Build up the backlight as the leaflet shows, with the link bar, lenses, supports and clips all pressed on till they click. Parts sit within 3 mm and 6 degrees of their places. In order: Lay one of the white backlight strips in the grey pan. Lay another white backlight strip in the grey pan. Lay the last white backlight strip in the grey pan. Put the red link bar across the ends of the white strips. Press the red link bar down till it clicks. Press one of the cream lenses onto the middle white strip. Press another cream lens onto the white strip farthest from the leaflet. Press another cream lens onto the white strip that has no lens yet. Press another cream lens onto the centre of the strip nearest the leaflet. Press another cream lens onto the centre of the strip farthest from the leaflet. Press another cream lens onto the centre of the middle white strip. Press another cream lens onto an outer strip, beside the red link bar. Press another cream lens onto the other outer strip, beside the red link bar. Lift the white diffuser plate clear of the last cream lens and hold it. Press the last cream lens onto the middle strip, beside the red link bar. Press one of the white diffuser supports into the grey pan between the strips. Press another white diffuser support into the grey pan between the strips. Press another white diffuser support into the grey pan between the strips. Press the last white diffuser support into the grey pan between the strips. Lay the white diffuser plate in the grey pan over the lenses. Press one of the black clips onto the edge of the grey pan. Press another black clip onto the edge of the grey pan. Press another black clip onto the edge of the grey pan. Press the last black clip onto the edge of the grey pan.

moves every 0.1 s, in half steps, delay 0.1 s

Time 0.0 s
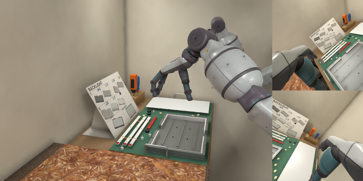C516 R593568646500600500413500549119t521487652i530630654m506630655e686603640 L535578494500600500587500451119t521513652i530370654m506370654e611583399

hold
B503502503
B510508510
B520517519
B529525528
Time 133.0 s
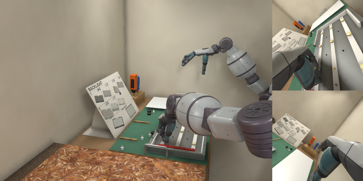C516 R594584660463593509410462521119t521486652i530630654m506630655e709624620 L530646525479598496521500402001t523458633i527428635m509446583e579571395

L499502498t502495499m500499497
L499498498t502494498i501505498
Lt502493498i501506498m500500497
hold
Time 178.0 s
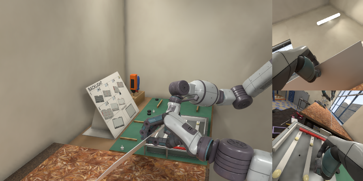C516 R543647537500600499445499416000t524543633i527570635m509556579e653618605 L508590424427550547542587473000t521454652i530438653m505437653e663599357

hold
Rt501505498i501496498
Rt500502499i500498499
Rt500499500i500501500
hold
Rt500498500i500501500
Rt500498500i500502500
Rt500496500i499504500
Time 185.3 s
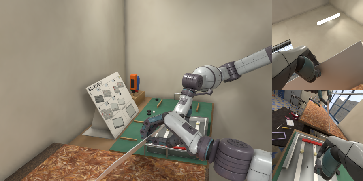C516 R556636530499600500435500424000t524543633i527571636m509555579e647586635 L508589424427550547542587473000t521454652i530438653m505437653e663600357

hold
R502504499
hold
R502500499500500500500
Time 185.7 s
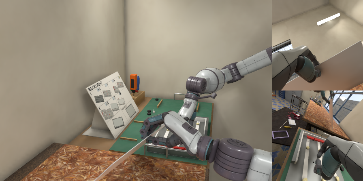C516 R559640531500600500435500424000t524543633i527571636m509555579e651588637 L508589424427550547542587473000t521454652i530438653m505437653e663599357

hold
R503506500
R504520499
R504526499
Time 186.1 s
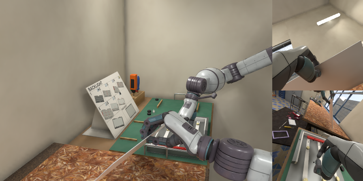C516 R560641531500600500435500424000t524543633i527571636m509555579e651588637 L508589424427550547542587473000t521454652i530438653m505437653e663599357

R503520500
R500512500
R500508500
R500508500e500496503
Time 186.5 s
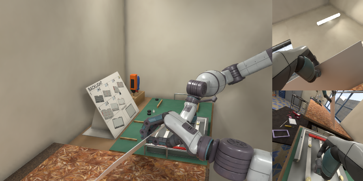C516 R560645531500600500435500424000t524543633i527571636m509555579e652590636 L508589424427550547542587473000t521454652i530438653m505437653e663599357

R501508502
R501510502
R501514502
R501514502
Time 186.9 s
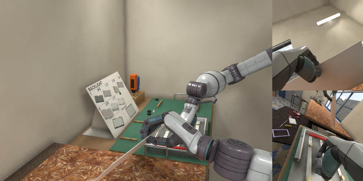C516 R560647531500600500435500424000t524543633i527571636m509555579e652590636 L508590424427550547542587473000t521454652i530438653m505437653e663599357

hold
R503510500
R503504500
R503500500
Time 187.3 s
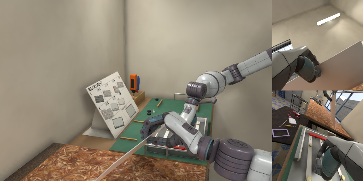C516 R560647531500600500435500424000t524543632i527571635m509555579e652590636 L508590424427550547542587473000t521454652i530438653m505437653e664599357

hold
hold
hold
hold
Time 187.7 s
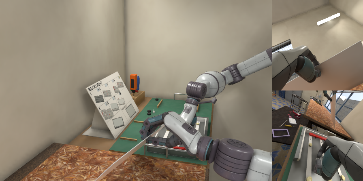C516 R560647531500600500435500424000t524543633i527571636m509555579e652590636 L508590424427550547542587473000t521454652i530438653m505437653e663599357

R503496500
R503490500
R502484499
R502482499 Lt503475490i499523487m502508495
R503488500t500504499m500501499
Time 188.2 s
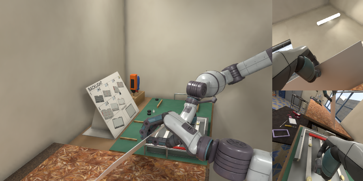C516 R560646531500600500435500424000t524544633i527571636m509555579e652589636 L508590424427550547542587473000t521454652i530438653m505437653e663599357

Rt500502499i501495497
Rt500502500i501496498m500500502 Li499522488m500508496
Rm500499503
Rm500499504
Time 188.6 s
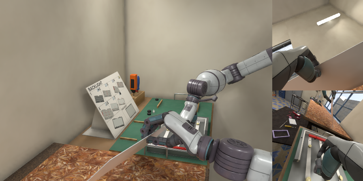C516 R561644531500600500435500424000t524543634i527571636m509556579e652589637 L508590424427550547542587473000t521454652i529438653m507436653e663599357

R500498500
R499498496
R497500475
R496504456
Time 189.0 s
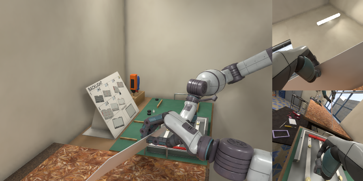C516 R561644531500600500435500424000t524543634i527570636m509555583e652589637 L508589424427550547542587473000t521454652i530439653m506436653e663599357

R497510465
R501516487
R503514500
R501510502
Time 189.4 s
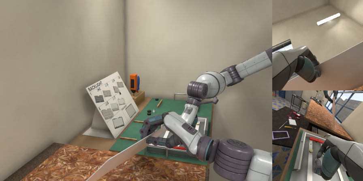C516 R560646524500600500435500424000t524543634i527570636m509555583e649591632 L508590424427550547542587473000t521454652i530439653m506436653e663599357

R501506502
hold
Rt501504498
Rm500500499
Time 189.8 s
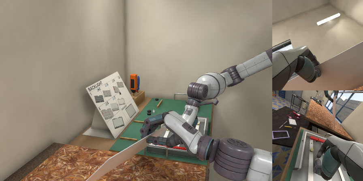C516 R560647524500600500435500424000t524543634i527570636m509555583e649592632 L508590424427550547542587473000t521454652i530439653m506436653e663599357

hold
Rt500501500i500499500
Rt500499500i500501500m500500501
Rm500500501
Rt500498500i500501500
Rt500498500i500502500
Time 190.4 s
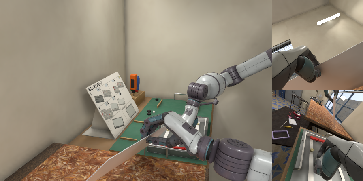C516 R560647525500600500435500424000t524543634i527571636m509555583e649592632 L508590424427550547542587473000t521454652i530439653m506436653e663599357

Rt500496500i500504500 Lt504475490m500510494
Ri499505500m500500501
Rt500498500i499504500m500499505
Rm500500507
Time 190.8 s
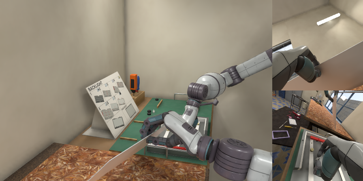C516 R560647525500600500435500424006t524539634i527576636m509555584e649592632 L508589424427550547542587473000t521454652i530439653m505436653e663599357

Rt501501500m500500507
hold
Rm500500503
hold
hold
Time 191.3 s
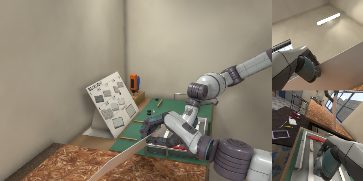C516 R560647525500600500435500424006t525539634i526577636m509554592e649592632 L508590424427550547542587473000t521454652i530439653m505436653e663599357

Rt499504500i500496500
Rt500505500i501495500
Ri501495500
Rt500504500i501495500
Rt500499499i500499499
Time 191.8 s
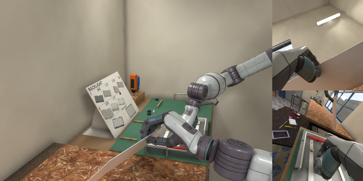C516 R560647525500600500435500424000t524544634i527573636m509554593e649592632 L508590424427550547542587473000t521454652i530439653m505436653e663599357

Rt500501498i500498498m500500499
Rt500502498i500497498m500500496
hold
R500496500t501504499i501496499m500500496
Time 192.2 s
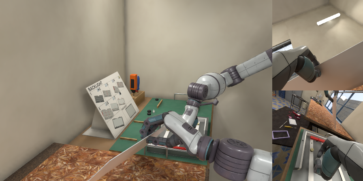C516 R560647525500600500435500424000t524543633i527572635m509555591e649592632 L508590424427550547542587473000t521454652i530439653m505436653e663599357

R500492500m500500496
R500482507t501505498i501495498m500500496
R499472520t501506497i501494497m500500496
R498472528m500500496
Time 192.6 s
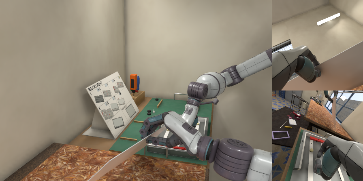C516 R560645525500600500435500424000t524544633i527571636m509555586e649591633 L508590424427550547542587473000t521454652i530439653m505436653e663599357

R497480531m500500496
R500488524
R499494513m500501497
hold
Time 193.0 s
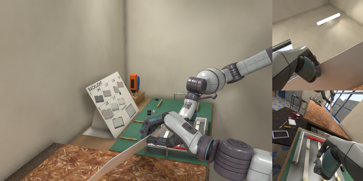C516 R560641531500600500435500424000t525544633i527571636m509555581e651588637 L508590424427550547542587473000t521454652i530439653m505436653e663599357

hold
Lm502511494
R502508499
R502520499
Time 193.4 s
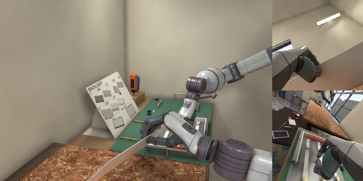C516 R560640531500600500435500424000t525544633i527571636m509556579e651588637 L508590424427550547542587473000t521454652i530439653m505436653e663599357

R502526499 Lm501510494
R500520500
R500514500
R501510502 Lt504475490i499521489m500509495
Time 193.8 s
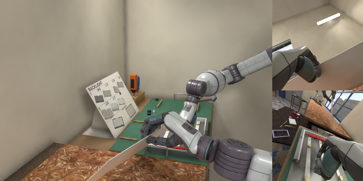C516 R560645531500600500435500424000t525544633i527571636m509556579e652590636 L508590424427550547542587473000t522454652i530439653m507436653e663599357

R501508502
R501508502
R500512500
R500516500
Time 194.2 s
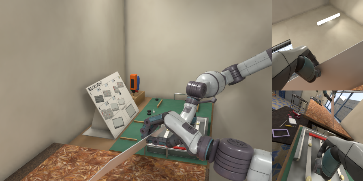C516 R560647531500600500435500424000t525544633i527571636m509556579e652590636 L508589424427550547542587473000t521454652i529438653m507436653e663599357

R501516502
R501516502
R501512502
R501504502e498494504
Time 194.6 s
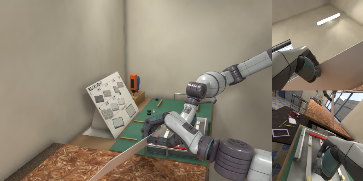C516 R560647531499600500435499424000t525543632i527571635m509556579e653591636 L508590424427550547542587473000t521454652i529438653m507436653e664599357

R501502502
hold
R500502500
hold
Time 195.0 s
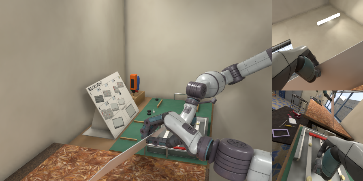C516 R560647531500600500435500424000t525543633i527571635m509556579e652590636 L508590424427550547542587473000t521454652i529438653m507436653e663599357

hold
R501496502
R501490502 Lt505475490i500521489
R500486500
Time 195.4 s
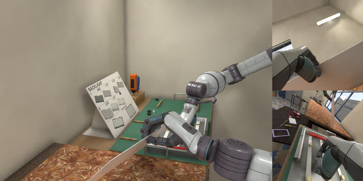C516 R560647531500600500435500424000t525544633i527572636m509556579e652590636 L508590424427550547542587473000t521454652i529438653m507436653e663599357

R500482500
hold
Rt500504499i501495498
Rt500502499i500497498m500500501
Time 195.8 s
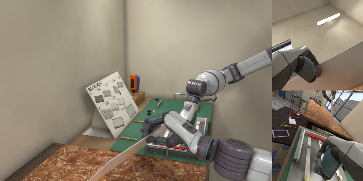C516 R560644531500600500435500424000t525544633i527571636m509556579e652589637 L508589424427550547542587473000t521454652i529438653m507436653e663599357

Rm500499502
Rm500499503
R500496500t500503499m500499503
R501496494
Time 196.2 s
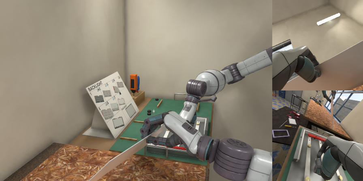C516 R560644531500600500435500424000t524543633i527571635m509555582e652589637 L508589424427550547542587473000t521454652i529438653m507436653e663599357

R500498473
R501506453
R501512463
R500514486
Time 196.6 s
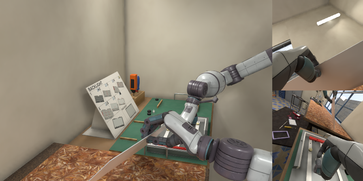C516 R560645525500600500435500424000t524543633i527571635m509554583e649590634 L508590424427550547542587473000t521454652i529438653m507436653e663599357

R500512500
R501510502
R501506502
hold
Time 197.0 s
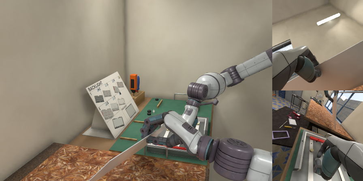C516 R560647524500600500435500424000t524544633i527571635m509554583e649592632 L508589424427550547542587473000t521454652i529438653m507436653e663599357

Rm500500501
Ri501496499m500501500 Lt506475490i500520489
Ri501497499m500500499
Rt500501500i500499500m500500499
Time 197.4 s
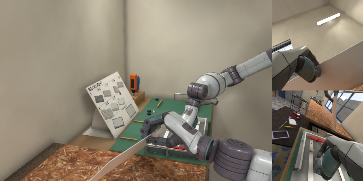C516 R560647524500600500435500424000t524544633i527571635m509555583e649592632 L508590424427550547542587473000t522454652i529438653m507436653e663599357

Rt500499500i500501500
hold
Rt500498500i500502500
Rt500498500
Rt500496500i499503500
Rt500497500i499504500m500499505
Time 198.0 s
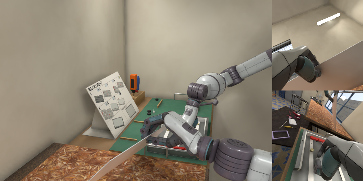C516 R560647524500600500435500424001t524542633i527573635m509555582e649592632 L508590424427550547542587473000t522454652i529438653m507436653e663599357

Rm500500507
Rm500500507
Rm500500505
Rm500500504
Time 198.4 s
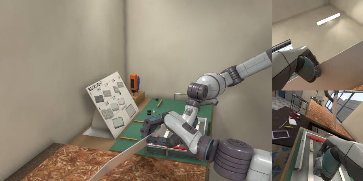C516 R560647524500600500435500424006t524539633i526577635m509554589e649592632 L508589424427550547542587473000t522454652i529438653m507436653e663599357

hold
hold
Rt500504500i500496500
Rt500506500i500495500
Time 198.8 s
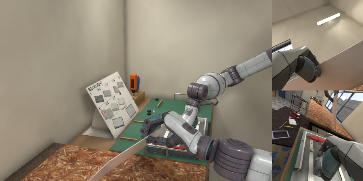C516 R560647524500600500435500424006t524539633i526577636m509554593e649592632 L508590424427550547542587473000t522454652i529438653m507436653e663599357

Ri501495500
Rt500504500i501495500
Rt500498500i500499500
Rt500500498i500498498m500500499
